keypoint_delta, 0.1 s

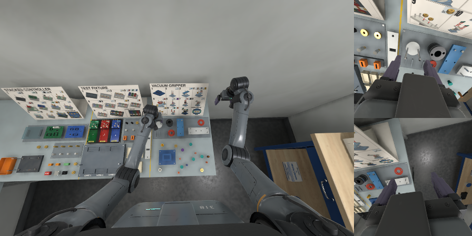R 315 723 350, 0 100 0, 100 0 3, 94. L -152 852 257, 0 100 0, 100 0 4, 63. Base. Camera 980, 0 95 31, 100 0 0

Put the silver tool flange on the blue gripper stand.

L500512500 B500500500
